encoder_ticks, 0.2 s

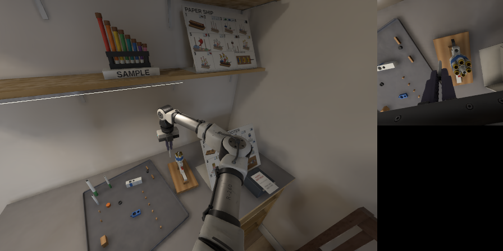R joints 30 97 -88 82 97 -93 -151, 816 110 209, 0 0 -100, 39 -92 0, 7. Torso joints 684. Base. Head 0 31. Camera 260 0 698, 85 0 -52, 0 -100 0
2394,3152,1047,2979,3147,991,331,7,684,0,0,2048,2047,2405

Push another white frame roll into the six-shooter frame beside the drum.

2402,3158,1041,2922,3145,989,275,5,682,0,0,2048,2049,2404
